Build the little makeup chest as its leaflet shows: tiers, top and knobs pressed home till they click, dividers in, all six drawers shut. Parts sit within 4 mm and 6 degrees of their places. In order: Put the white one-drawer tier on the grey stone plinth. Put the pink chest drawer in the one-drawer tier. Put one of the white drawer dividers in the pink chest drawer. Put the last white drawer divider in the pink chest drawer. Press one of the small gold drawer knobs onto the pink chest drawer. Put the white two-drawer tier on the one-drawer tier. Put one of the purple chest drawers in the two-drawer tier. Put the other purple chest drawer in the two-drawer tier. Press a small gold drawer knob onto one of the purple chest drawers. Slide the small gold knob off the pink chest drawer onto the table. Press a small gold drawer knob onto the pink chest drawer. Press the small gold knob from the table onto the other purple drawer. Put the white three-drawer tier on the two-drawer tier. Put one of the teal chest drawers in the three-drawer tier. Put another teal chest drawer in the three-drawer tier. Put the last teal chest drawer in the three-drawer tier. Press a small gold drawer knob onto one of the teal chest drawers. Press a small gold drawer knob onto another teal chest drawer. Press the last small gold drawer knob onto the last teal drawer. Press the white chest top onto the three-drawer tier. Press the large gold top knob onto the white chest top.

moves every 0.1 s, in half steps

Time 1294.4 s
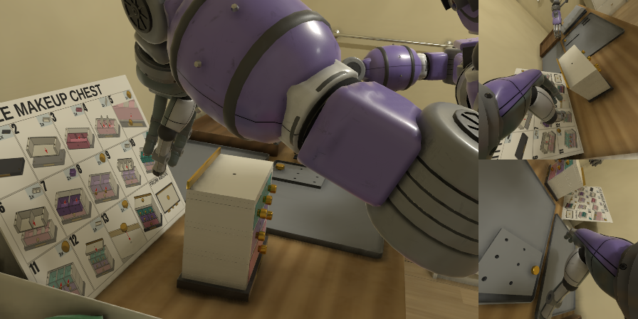C519 R540582543460586530440500420096t515464606i521630607m504630608r487630604e644528554 L482550393480598502488500401024t515473624i521434626m504434626r487434621e541529328

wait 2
Rt500500501i499499502m500499501
Rt500505505i498494507m500480507r500491505
Rt503512511i496486513m500444503r500459511
Rt502518513i495484512m501423477r501421489
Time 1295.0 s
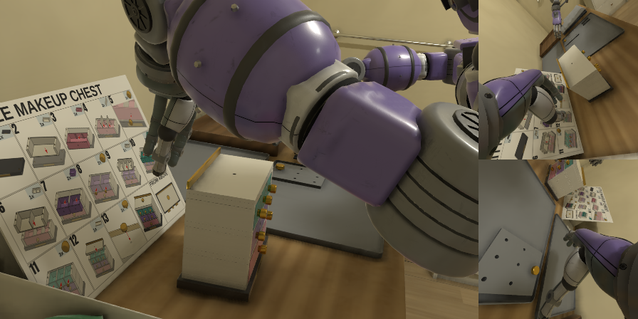C519 R540582543460586530440500420096t516469611i519625614m504605615r487616611e644528554 L482550393480598502488500401024t515473624i521434626m504434626r487434621e541529328

Rt501518511i496481510m502439461r502425465
Rt501513507m502471468r504456456
Rm501492486
Rt498503501m500498494
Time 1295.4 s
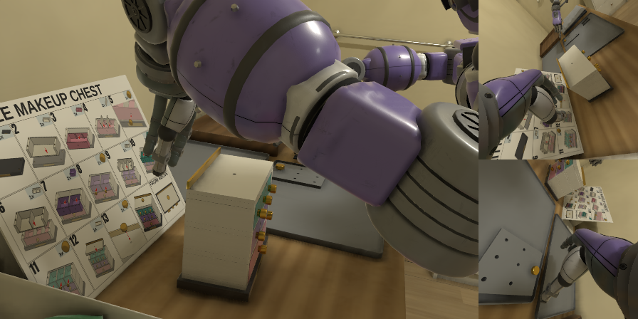C519 R540582543460586530440500420073t518487623i515606623m506545578r490541572e644528554 L482550393480598502488500401024t515473624i521434626m504434626r487434621e541529328

Rm500499496r500499494
hold
hold
hold
hold
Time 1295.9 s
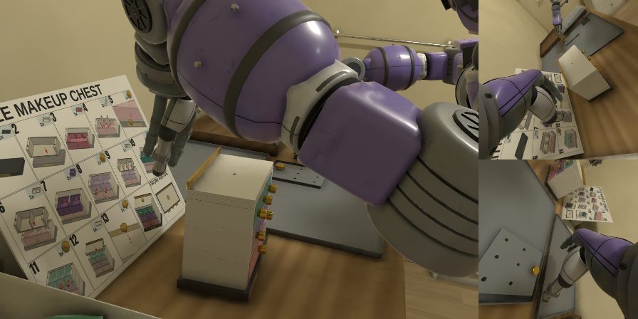C519 R540582543460586530440500420072t515488623i515606623m506544574r490540566e644528554 L482550393480598502488500401024t515473624i521434626m504434626r487434621e541529328

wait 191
R498506501t500509501i500489502
R495514503t500515501i500484502
R493522504t500515501i500484501
R493528504t500513500i500488500
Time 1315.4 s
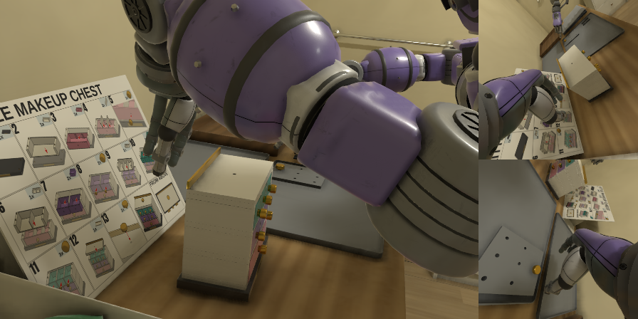C519 R539585544460586530440500420050t515502624i515590625m506544574r490540566e643529554 L482550393480598502488500401024t515473624i521434626m504434626r487434621e541529328

R493530504t500513500i500488500
R493530504t500514500i500488500
R493528504t500506500i500495500
R495526505t501517498i501484498m500500498r500501498
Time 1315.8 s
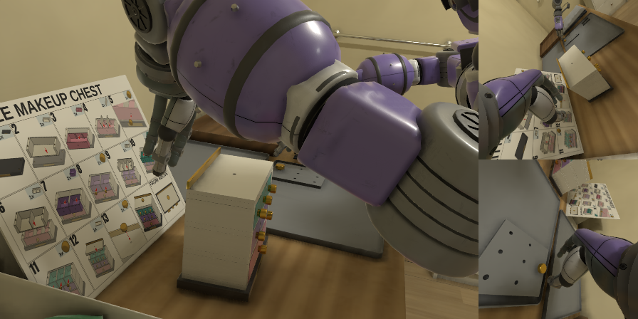C519 R537591545460586530440500420029t515516624i515577625m506544574r490540566e640530555 L482550393480598502488500401024t515473624i521434626m504434626r487434621e541529328

R497522503t500501500i500497500m500499500r500501500
R498518501m500500501r500500501
R498516501t500496501
R498514501
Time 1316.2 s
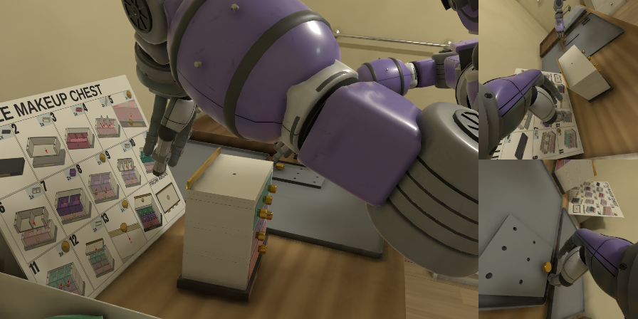C519 R537595545460586530440500420025t515518624i515574625m506544574r490540566e639531555 L482550393480598502488500401024t515473624i521434626m504434626r487434621e541529328

R500512502
R500508502
hold
hold
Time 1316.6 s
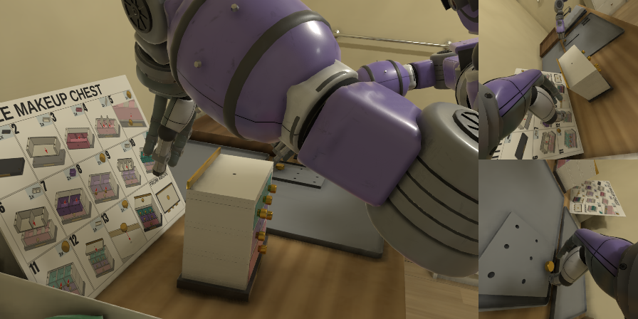C519 R537597546460586530440500420025t515519625i515574625m506544575r490540566e638531555 L482550393480598502488500401024t515473624i521434626m504434626r487434621e541529328

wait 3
R502504500
R502508499
R502510499
R500510498
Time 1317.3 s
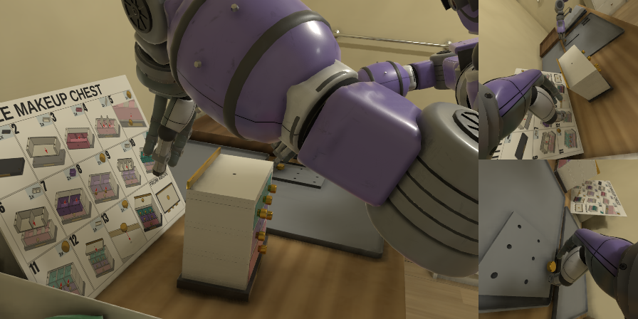C519 R537598545460586530440500420025t515519625i515574625m506544575r490540566e638531555 L482550393480598502488500401024t515473624i521434626m504434626r487434621e541529328

R500510500
R500508500
R500508500
R500508500
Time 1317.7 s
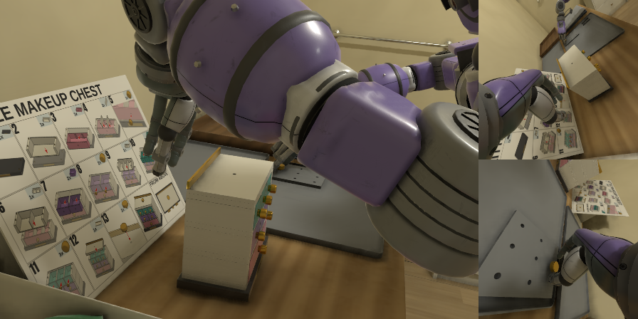C519 R537600545460586530440500420025t515519625i515574625m506544575r490540566e638531555 L482550393480598502488500401024t515473624i521434626m504434626r487434621e541529328

hold
hold
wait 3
Rt500507500i500495500
hold
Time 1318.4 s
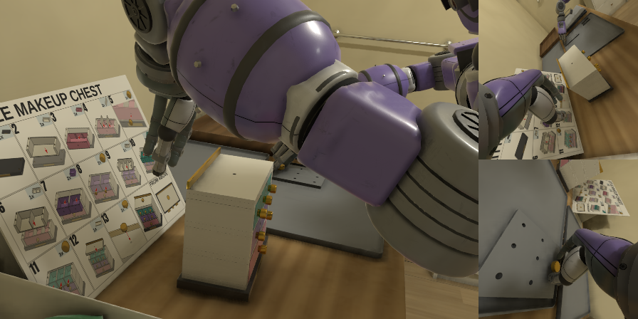C519 R537601545460586530440500420020t515522625i515572625m506544575r490540566e637532555 L482550393480598502488500401024t515473624i521434626m504434626r487434621e541529328

Rt500506500i500495500
Rt500505500i500495500
Rt500505500i500495500
Rt500505500i500495500
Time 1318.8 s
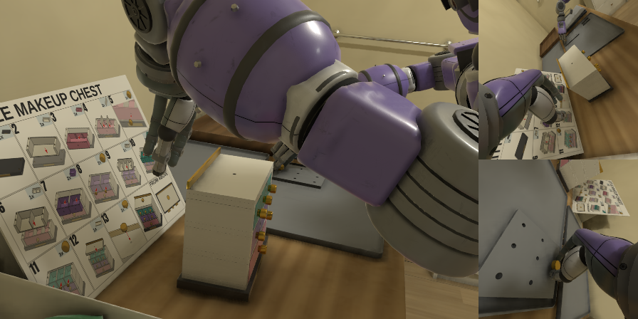C519 R537601545460586530440500420011t515529625i516566626m506544575r490540566e637532555 L482550393480598502488500401024t515473624i521434626m504434626r487434621e541529328

Rt500505500i500495500
Rt500501500i500499500
Rt500505498i500495498m500500499r500500499
Rt501510497i501491497m500500497r500500497
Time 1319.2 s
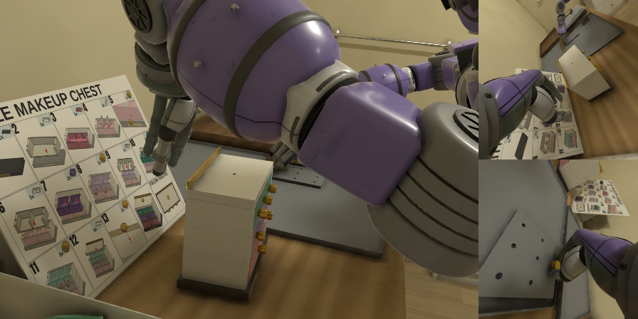C519 R537601545460586530440500420009t515530625i515564625m506544574r490540566e637532555 L482550393480598502488500401024t515473624i521434626m504434626r487434621e541529328

Rt501511497i501490497
Rm500500497r500500497
Rm500500497r500500497
Rm500500497
Rm500500497r500500497
hold
Rm500500497r500501497
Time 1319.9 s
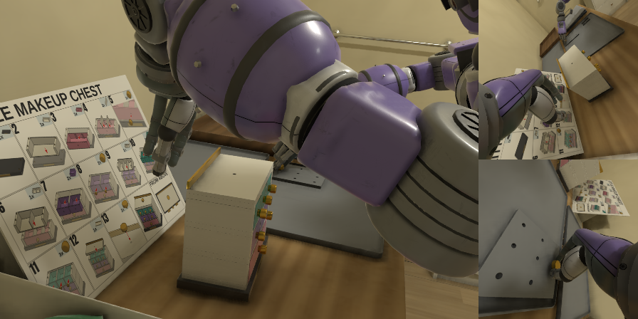C519 R537601545460586530440500420009t515530624i515564625m506544567r490541559e637532555 L482550393480598502488500401024t515473624i521434626m504434626r487434621e541529328

hold
Rm500500497r500501498
hold
Rt500510497m500500497r500501498
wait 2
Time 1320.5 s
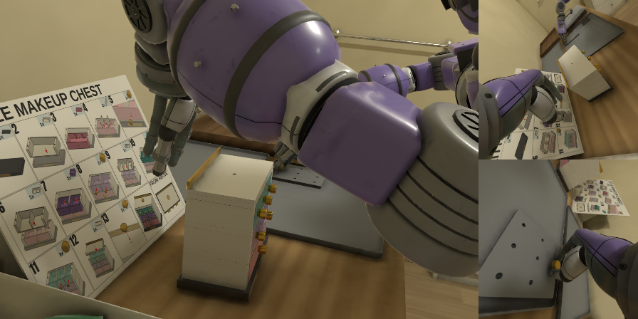C519 R537601545460586530440500420008t515531624i515564625m507544563r490542556e637532555 L482550393480598502488500401024t515473624i521434626m504434626r487434621e541529328

hold
hold
hold
R500498500t502512497i502489497m500501500r500501500
R500496500i502488497
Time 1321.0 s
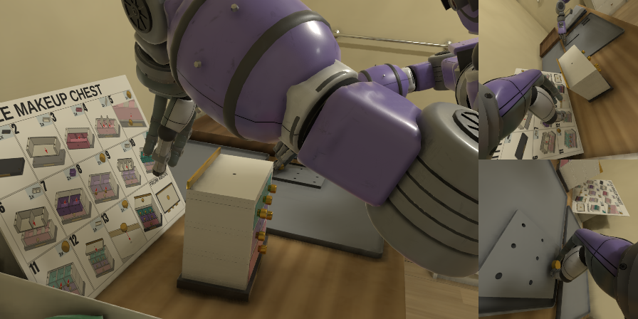C519 R537601545460586530440500420008t515531624i515564625m507545563r490543556e637532555 L482550393480598502488500401024t515473624i521434626m504434626r487434621e541529328

R500494500t502513496
R500490500
R500486498i502488496
R499482498
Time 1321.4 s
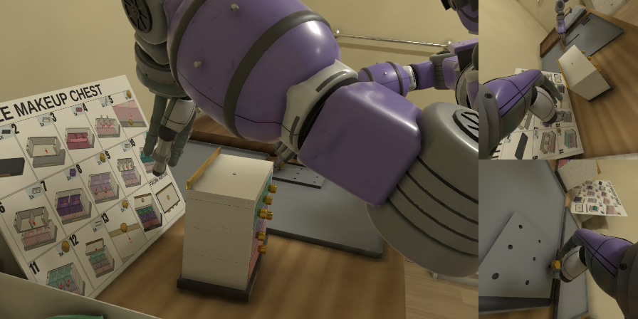C519 R537598545460586530440500420008t515531624i516564625m507545563r490543556e638531555 L482550393480598502488500401024t515473624i521434626m504434626r487434621e541529328

R499476496
R499472496
R499470496
R499472494
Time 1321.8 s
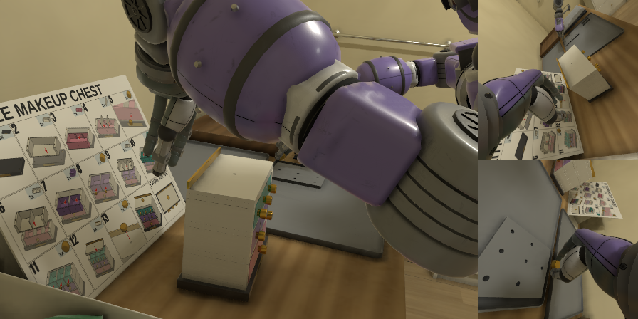C519 R537593544460586530440500420008t515531624i516564625m507545563r490543556e639530555 L482550393480598502488500401024t515473624i521434626m504434626r487434621e541529328

R499478496
R499484498
hold
R500496500
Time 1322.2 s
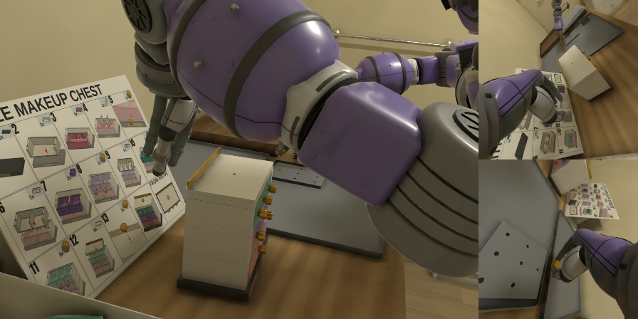C519 R537590544460587530440500420008t515531624i516564625m507545563r490543556e640530555 L482550393480598502488500401024t515473624i521434626m504434626r487434621e541529328

hold
R500500500
hold
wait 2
R495492485
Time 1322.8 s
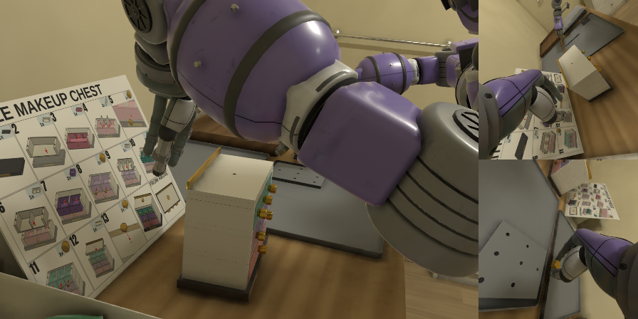C519 R537589544460587530440500420008t515531624i516564625m507545563r490543556e640530555 L482550393480598502488500401024t515473624i521434626m504434626r487434621e541529328

R491482467
R487474450
R485470441
R484466437
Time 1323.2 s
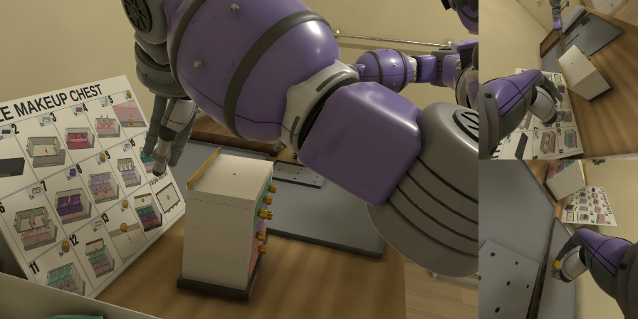C519 R534584533460586530440500420008t515531624i516564625m507545563r490543556e637530555 L482550393480598502488500401024t515473624i521434626m504434626r487434621e541529328

R484466435
R484466435
R485466433
R485466431
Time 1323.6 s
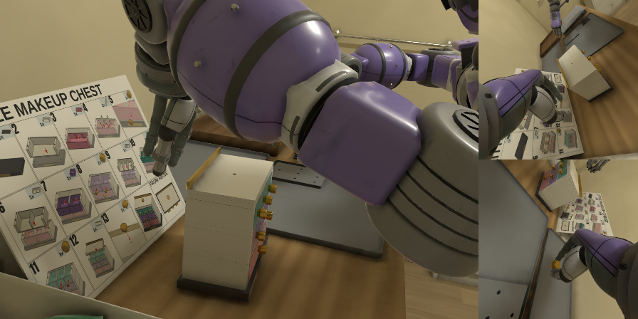C519 R530576518460586530440500420008t515531624i516564625m507545563r490543556e630531557 L482550393480598502488500401024t515473624i521434626m504434626r487434621e541529328

R487466431
R485468431e444498501
R483472432
R483470430
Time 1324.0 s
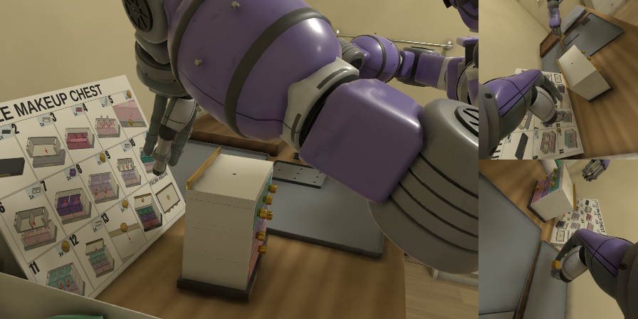C519 R527570504460586530440500420008t515531624i516564625m507545563r490543556e618532557 L482550393480598502488500401024t515473624i521434626m504434626r487434621e541528328

R483470430
R482468428e421492488
R480468426
R481470424
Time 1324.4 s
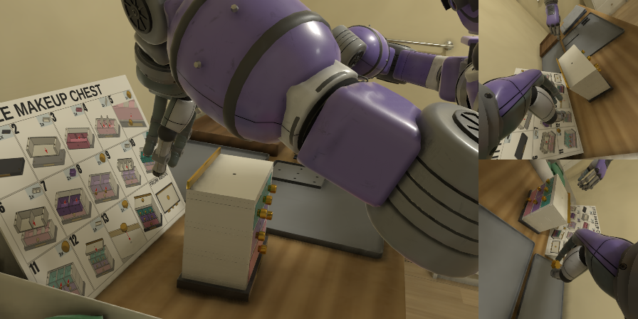C519 R523563488460586530440500420008t515531624i516564625m507545563r490543556e601531554 L482550393480598502488500401024t515473624i521434626m504434626r487434621e541529328

R479470421
R480474426
R480474426
R482476426e424478454
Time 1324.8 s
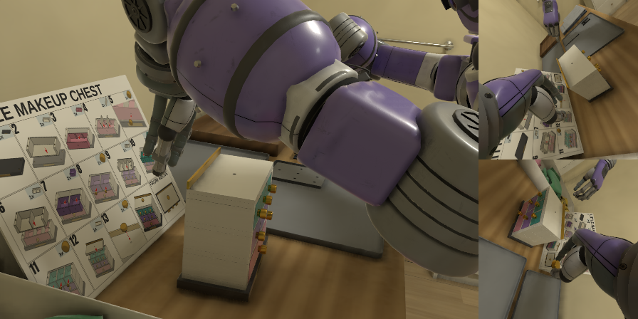C519 R518557472460587530440500420008t515531624i516564625m507545563r490543556e582528546 L482550393480598502488500401024t515473624i521434626m504434626r487434621e541529328

R480480428
R479486430
R481490430
R481494430
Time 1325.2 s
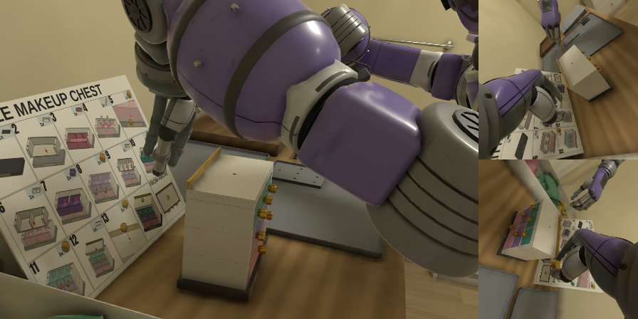C519 R514554456460587530440500420008t515531624i516564625m507545563r490543556e567525535 L482550393480598502488500401024t515473624i521434626m504434626r487434621e541529328

R481498430500498502500
R481502432e456490443
R482504436
R484504443
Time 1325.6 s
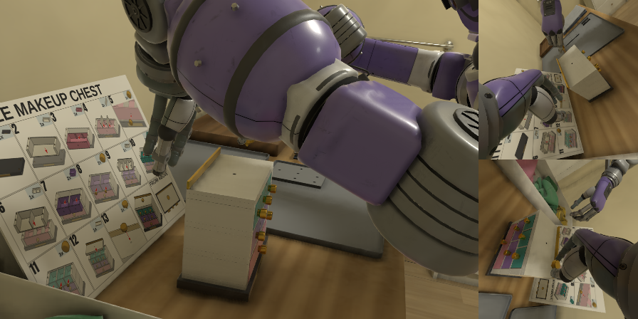C519 R510555442459586530441500419008t515531624i516564625m507545563r490543556e556523522 L482550393480598502488500401024t515473624i521434626m504434626r487434621e541529328

R487506450
R488508456
R488510462
R491510469
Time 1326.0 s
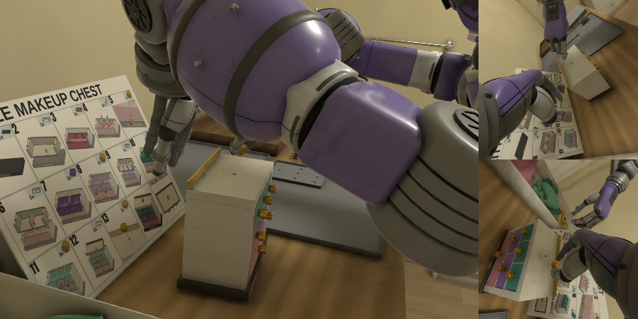C519 R507556433459586530441500420008t515531624i516564625m507545563r490543556e551523513 L482550393480598502488500401024t515473624i521434626m504434626r487434621e541529328

R493510478
R494512480
R496514481
R497512485t503512497
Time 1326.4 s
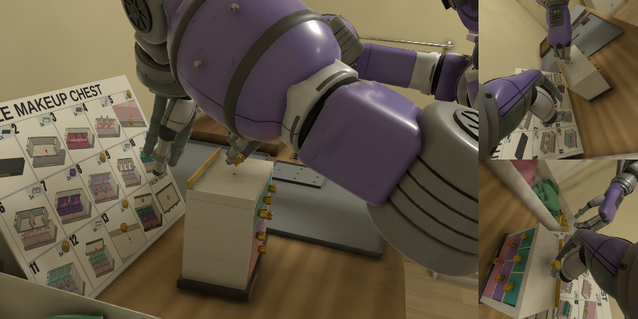C519 R506559429459586530441500419008t515531624i516564625m507545563r490543556e549525509 L482550393480598502488500401024t515473624i521434626m504434626r487434621e541529328

R498508491
hold
hold
hold
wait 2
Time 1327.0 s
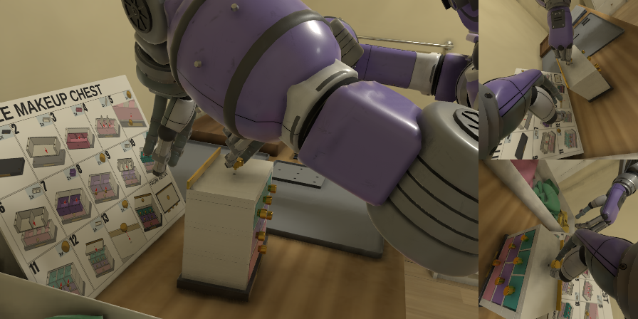C519 R506560428459586530441500419008t517531624i516564625m507545563r490543556e549526508 L482550393480598502488500401024t515473624i521434626m504434626r487434621e541529328

R502502500
R502504500t500513496
R500504502
R500504502
